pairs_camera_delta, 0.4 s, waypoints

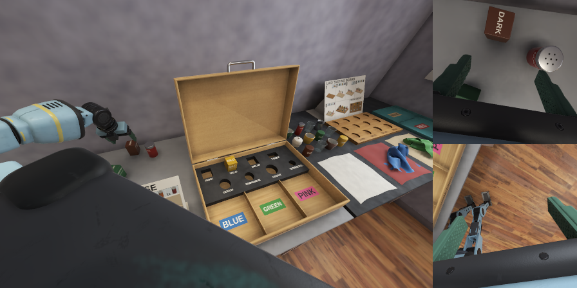R 563 94 205, 0 73 68, 90 30 -32, 110. L -464 -20 725, -8 44 90, 98 -14 15, 88. Base. Head 26 43. Camera 1446, 0 -73 -68

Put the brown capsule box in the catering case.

R: position x=+0 y=+0 z=+0 rotation rx=+0.0 ry=+0.1 rz=+0.0 | L: position x=-26 y=-8 z=+53 rotation rx=+1.5 ry=-0.1 rz=+0.2 grip=-8 | base forward=+0 left=+0 turn_left=+0.0 | head pan=-0.1 tilt=+0.0
